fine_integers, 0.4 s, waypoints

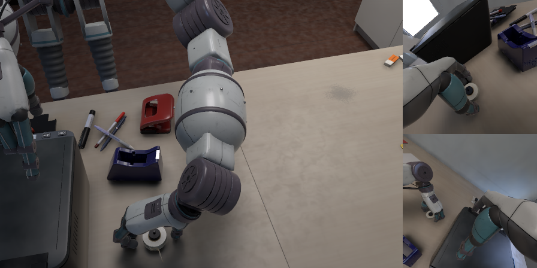R 689 7 302, 0 0 -100, 100 0 0, 83, tips 21 -14 152, 22 125 154, 8 54 93. L 780 170 23, 0 0 -100, 14 99 0, 72, tips 22 -12 153, 34 -104 155, 9 -104 154. Camera 1114 191 764, -62 16 -77, 24 97 1
68882,729,30250,22183,22204,-23,8318,2140,-1376,15185,2200,12549,15411,841,5414,9275,78010,16981,2285,2147,31341,11,7181,2185,-1172,15350,3375,-10402,15470,907,-10383,15449

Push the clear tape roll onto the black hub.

68874,749,30258,22180,22208,-21,8338,2125,-1344,15195,2181,12957,15253,844,5410,9264,78024,16940,2310,2143,31331,22,6216,2145,-1716,15352,3372,-9808,15471,904,-9739,15451
